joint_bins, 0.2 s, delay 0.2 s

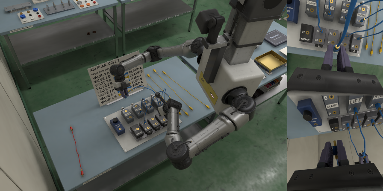R joints 40 44 -41 91 88 -90 -75, 507 -250 226, -16 52 -84, -96 -30 0, 14. L joints 72 20 -106 127 40 -59 46, 318 -68 228, 16 -52 -84, -95 -30 0, 14. Torso joints 535. Base. Camera 721 768 1422, -21 -62 -76, -96 27 4

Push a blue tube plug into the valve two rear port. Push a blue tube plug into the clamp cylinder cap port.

120 122 126 120 125 137 120 32 116 123 124 111 116 139 123 32 128 128 128 128
